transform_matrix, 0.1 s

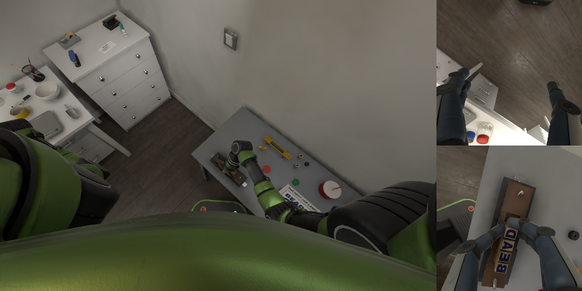R 380 -13 67, 23 20 -95, 94 -31 16, 8, tips 0 -15 146, 12 5 145, -12 16 147. L 251 741 262, 0 0 -100, -100 0 0, 126, tips 0 75 145, 12 -74 147, -12 -74 147. Base. Camera 91 7 1029, 39 3 -92, 8 -100 0
right matrix: 0.265 0.937 0.226 0.380 0.929 -0.311 0.201 -0.013 0.259 0.157 -0.953 0.067; gripper: 0.008; thumb: 0.000 -0.015 0.146; index: 0.012 0.005 0.145; middle: -0.012 0.016 0.147
left matrix: 0.000 -1.000 -0.002 0.251 -1.000 0.000 -0.002 0.741 0.002 0.002 -1.000 0.262; gripper: 0.126; thumb: 0.000 0.075 0.145; index: 0.012 -0.074 0.147; middle: -0.012 -0.074 0.147
base: 0.000 0.000 0.000

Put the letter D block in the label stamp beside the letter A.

right matrix: 0.265 0.937 0.226 0.380 0.929 -0.311 0.202 -0.013 0.259 0.156 -0.953 0.067; gripper: 0.000; thumb: 0.000 -0.013 0.146; middle: -0.012 0.012 0.146
left matrix: 0.000 -1.000 -0.001 0.251 -1.000 0.000 -0.001 0.741 0.001 0.001 -1.000 0.262
